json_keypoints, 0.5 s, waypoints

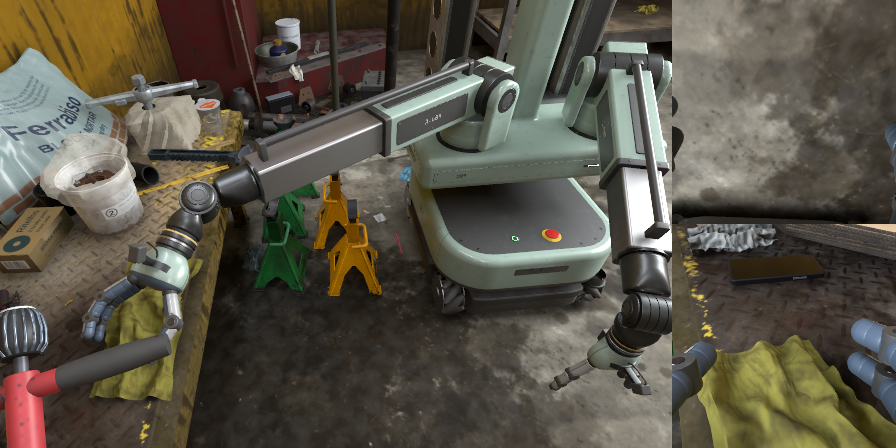R 575 -856 508, 84 -41 -35, -40 -91 9, 85, tips 0 -53 146, 12 50 147, -12 50 147. L 566 -18 196, 0 0 -100, 0 -100 0, 126, tips 0 75 145, 12 -74 147, -12 -74 147. Camera 916 -546 1024, -73 3 -68, 8 100 -4
{"right": {"points": [473.5, -807.2, 550.1, 596.0, -808.3, 503.6, 553.5, -904.2, 513.1], "thumb": [0.0, -52.6, 145.9], "index": [11.5, 50.0, 146.6], "middle": [-11.5, 49.6, 146.8]}, "left": {"points": [566.3, -18.3, 315.8, 566.3, -91.2, 195.7, 566.3, 54.9, 195.9], "thumb": [0.0, 75.2, 145.4], "index": [11.5, -74.1, 146.5], "middle": [-11.5, -74.1, 146.5]}}

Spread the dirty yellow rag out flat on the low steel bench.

{"right": {"points": [475.3, -808.6, 527.1, 597.3, -811.7, 481.4, 556.3, -904.1, 491.0], "thumb": [0.0, -50.2, 146.1], "index": [11.5, 49.1, 146.6], "middle": [-11.5, 48.6, 146.8]}, "left": {"points": [566.3, -18.1, 315.8, 566.3, -91.1, 195.7, 566.3, 55.0, 195.8]}}
